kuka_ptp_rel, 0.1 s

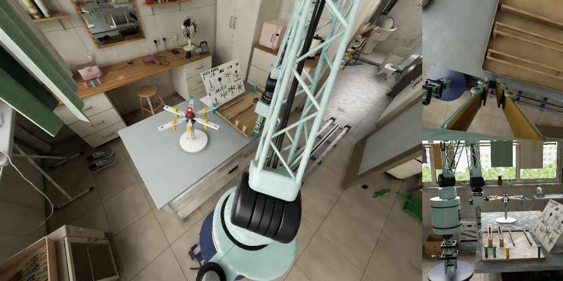R joints 57 40 128 -1 12 -64, 351 -503 925, 0 0 -100, 14 -99 0, 19. Torso joints 221. Base. Camera 39 163 1643, 48 -38 -79, -62 -78 0

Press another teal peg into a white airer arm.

PTP_REL {A1 -0.01, A2 -1.14, A3 -0.37, A4 0.08, A5 1.61, A6 -0.06}
GRIP(0.0)
